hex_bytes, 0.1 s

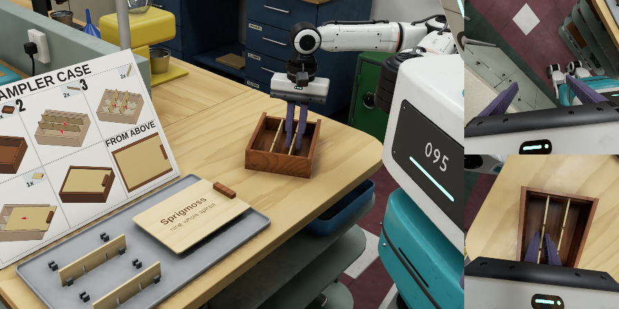R 160 610 1049, -2 100 -4, -97 -1 26, 14. L 229 307 237, 0 100 0, -23 0 97, 128. Base. Camera 638, 1 53 85, 100 -1 0

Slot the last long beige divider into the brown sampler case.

800800800800800800E47800800800800800800000800800800
